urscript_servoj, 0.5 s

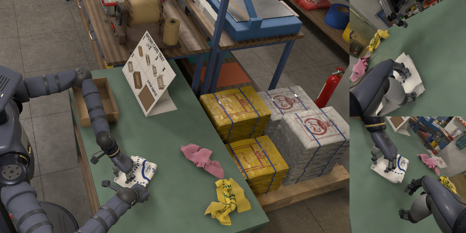R joints 84 78 -89 112 95 -50 -7, 486 -298 940, -5 4 -100, 77 63 -1, 45, tips 15 17 124, 24 77 125, 6 77 125, -10 40 66, -21 39 60. L joints 92 8 -113 96 56 -42 59, 489 -119 858, 0 0 -100, -66 75 0, 41, tips 15 -18 124, 24 -75 125, 6 -75 125, -10 -40 66, -22 -39 59. Torso joints 668. Base. Camera 226 -1037 2270, 33 62 -72, 93 -36 11
servoj([1.4607, 1.3539, -1.5533, 1.9530, 1.6531, -0.8729, -0.1183]) # right
rq_move(134) # right
set_thumb([0.015, 0.017, 0.124]) # right
set_index([0.024, 0.077, 0.125]) # right
set_middle([0.006, 0.077, 0.125]) # right
set_ring([-0.010, 0.040, 0.066]) # right
set_little([-0.021, 0.039, 0.060]) # right
servoj([1.6133, 0.1387, -1.9774, 1.6737, 0.9764, -0.7344, 1.0379]) # left
rq_move(145) # left
set_thumb([0.015, -0.018, 0.124]) # left
set_index([0.024, -0.075, 0.125]) # left
set_middle([0.006, -0.075, 0.125]) # left
set_ring([-0.010, -0.040, 0.066]) # left
set_little([-0.022, -0.039, 0.059]) # left
set_torso([0.668])
set_base([0.000, 0.000, 0.0000])

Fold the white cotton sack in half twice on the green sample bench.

servoj([1.4615, 1.3527, -1.5531, 1.9525, 1.6525, -0.8743, -0.1169]) # right
rq_move(135) # right
servoj([1.6100, 0.1453, -1.9825, 1.6826, 0.9725, -0.7376, 1.0408]) # left
rq_move(172) # left
set_thumb([0.015, -0.023, 0.124]) # left
set_index([0.024, -0.070, 0.125]) # left
set_middle([0.006, -0.070, 0.125]) # left
set_little([-0.021, -0.039, 0.059]) # left
